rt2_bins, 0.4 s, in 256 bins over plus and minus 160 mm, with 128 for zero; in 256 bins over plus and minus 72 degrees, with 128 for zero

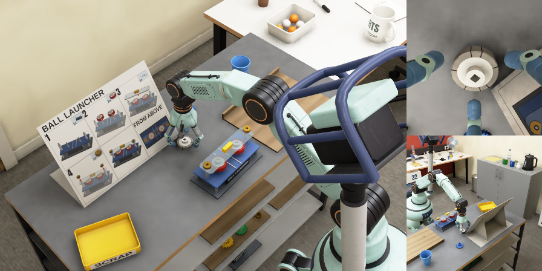R 583 -126 31, -1 1 -100, 100 -8 -1, 73, tips 0 -45 147, 39 22 147, -39 22 147. Base. Camera -67 864 1367, 34 -58 -75, -87 -49 -2

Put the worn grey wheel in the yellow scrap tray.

0 128 128 118 128 128 128 168 128 137 127 119 123 128 137 123 128 128 128 128
